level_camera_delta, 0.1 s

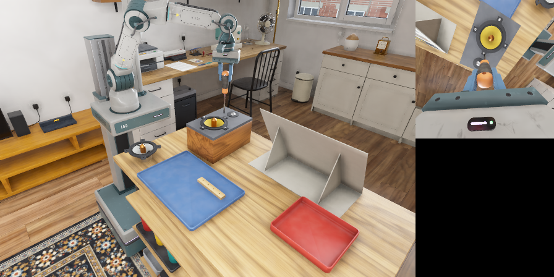R 78 377 1111, 0 100 0, -96 0 27, 31. Base. Camera 718, 0 53 85, 100 0 0

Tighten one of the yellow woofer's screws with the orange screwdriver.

R500512500500484500491 B500500500
